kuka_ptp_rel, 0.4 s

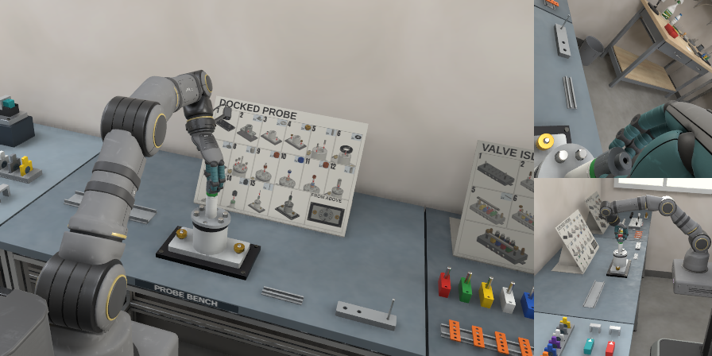R joints -5 41 0 61 -21 108 144, 492 -36 1040, 0 0 -100, -78 -63 0, 20, tips 13 23 104, 20 56 105, 5 56 105. Torso joints 563. Base. Camera -407 -352 1592, 86 19 -48, 26 -96 9

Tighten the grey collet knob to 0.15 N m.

GRIP(27.7)
SET_thumb({thumb_x -1.3, thumb_y -13.6, thumb_z 2.4})
SET_index({index_x 1.2, index_y 9.8, index_z 1.3})
SET_middle({middle_x 0.0, middle_y 9.5, middle_z 1.5})
